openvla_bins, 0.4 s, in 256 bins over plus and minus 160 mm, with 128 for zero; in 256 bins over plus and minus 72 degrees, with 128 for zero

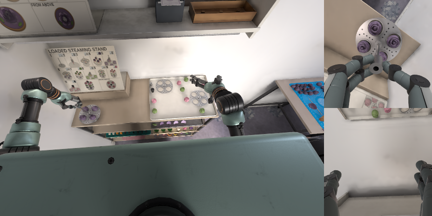R 237 -164 589, -7 -63 77, -100 7 -3, 126, tips 0 -75 146, 12 74 147, -12 74 147. L -559 -15 703, -1 36 93, -83 52 -21, 11, tips 0 14 144, 12 -15 146, -12 -12 146. Base. Camera 1658, 0 -44 -90

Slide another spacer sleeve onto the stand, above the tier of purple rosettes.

128 128 128 128 128 128 255 128 128 128 128 128 128 128 128 128 128 135 142 128 128 128 0 128 128 128 128 128 128 128 128 128 128 128 128
